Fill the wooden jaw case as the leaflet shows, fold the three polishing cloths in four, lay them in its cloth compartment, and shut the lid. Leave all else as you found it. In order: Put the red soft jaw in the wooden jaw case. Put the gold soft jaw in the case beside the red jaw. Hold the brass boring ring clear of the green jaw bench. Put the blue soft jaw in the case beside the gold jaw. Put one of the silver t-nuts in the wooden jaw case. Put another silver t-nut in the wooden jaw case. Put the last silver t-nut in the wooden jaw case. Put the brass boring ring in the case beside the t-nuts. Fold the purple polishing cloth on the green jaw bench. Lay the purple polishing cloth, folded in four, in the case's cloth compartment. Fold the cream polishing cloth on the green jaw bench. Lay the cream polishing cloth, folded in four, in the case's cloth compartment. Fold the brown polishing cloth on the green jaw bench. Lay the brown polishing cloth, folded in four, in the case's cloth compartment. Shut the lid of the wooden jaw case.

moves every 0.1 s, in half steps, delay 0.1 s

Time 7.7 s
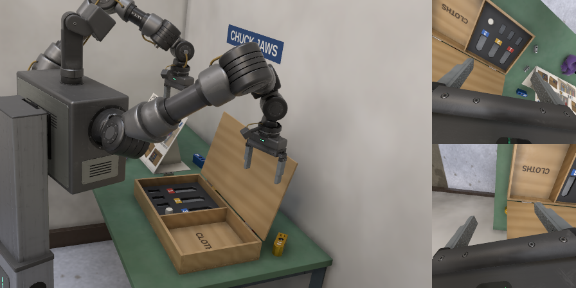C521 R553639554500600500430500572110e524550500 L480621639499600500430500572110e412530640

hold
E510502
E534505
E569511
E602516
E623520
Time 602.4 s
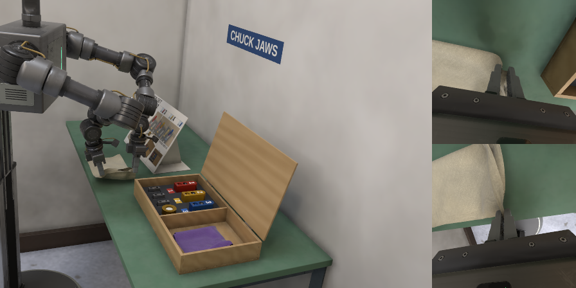C521 R406709672517596524542515410003e438621616 L437710687495599492542495409012e432608744

R494464527 L494464525498500501500
R494464527496500501500 L494462525
R492464527498500501500 L494462525497500503500
R494464527498500501500e499462539 L494462525
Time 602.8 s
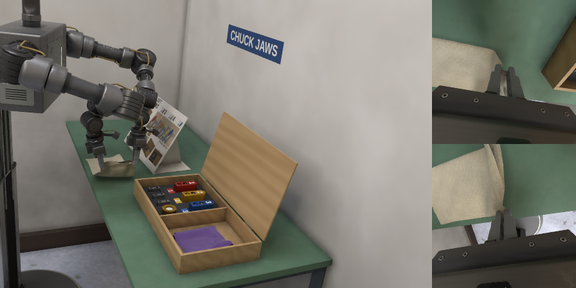C521 R405702677516596523542514410003e438616623 L436703692494599490542493410012e431603751

R494464527498500501500e497460539 L494462527
R493464529498500501500e497450543 L496462526498500501500
R494464527498500501500e495442544 L494464525
R494464527498498501500e494444540 L494462525498500501500
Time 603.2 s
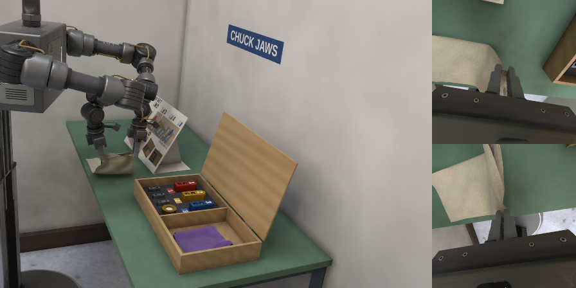C521 R404695682515597521542513410003e438608631 L435696697493599488542492410012e430598758

R494462525498498501500 L496460526498500501500
R497460524 L499458525
R502456521498500501500 L500456521498500501500
R504452520 L503454518498500501500
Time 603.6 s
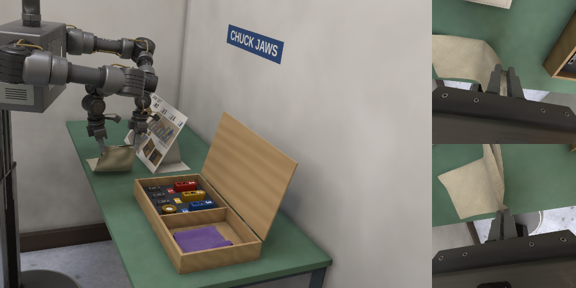C521 R403689687514597520542512410003e437599637 L434689702492599487542491410012e428592764

R507450519e500446513 L506450516
R508448515502500501500e499430510 L507448517498500499500
R508448515e500430506 L510446516e489456522
R509446513 L510446516498500499500e488456517
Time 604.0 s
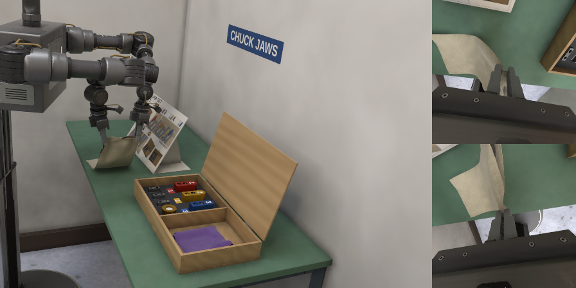C521 R404679690514597519542512410003e436589640 L435680705492599485542490410012e426586769

R510444516 L510444514498500499500
R512446514 L510448514498500499500
R510448514 L510446514496500499500
R510448514 L510446516
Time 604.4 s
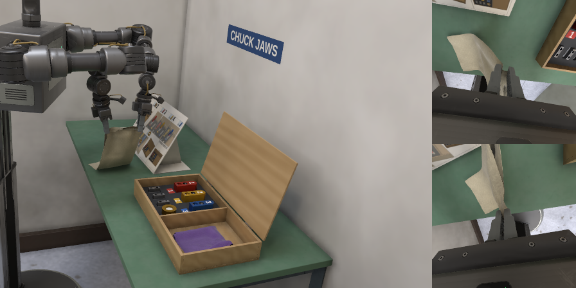C521 R406669693513597520542513410003e436580640 L437670708493598484542488410012e423578772

R510446514502500501500e495444494 L510446514
R511446512e492432493 L512448510498500499500
R513448506e493436489 L513450506
R514450502e496452486 L514450502
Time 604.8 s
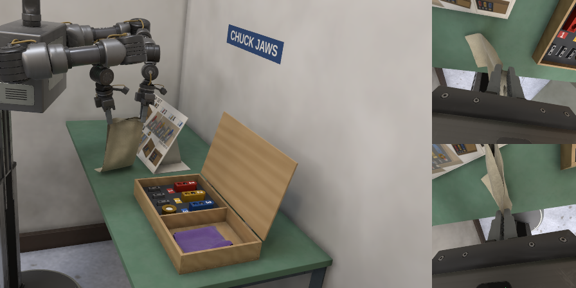C521 R408659696513597521542513410003e435570639 L439660710493598482542487410012e421572776

R517450499 L517448499501500498500
R518452497501500498500 L516450496
R518452495 L516452494
R516452494 L516452494
